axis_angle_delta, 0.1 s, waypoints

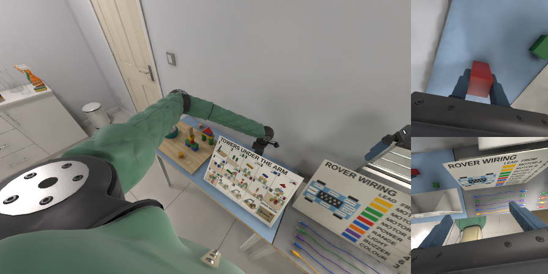R 644 -303 1156, 0 0 -100, 0 -100 0, 110. L 793 75 769, 0 0 -100, -99 -13 0, 34. Base. Head 33 44. Camera 134 42 1512, 60 39 -70, 55 -84 -1

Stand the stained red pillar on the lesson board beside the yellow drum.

right position: 0.0 0.0 0.0; rotation: -0.62 -0.78 0.00 0.1
left position: 0.0 1.6 4.3; rotation: -0.64 -0.77 0.03 0.1; gripper: 2.3
base: 0.0 -0.1 0.0
head: -0.6 0.2
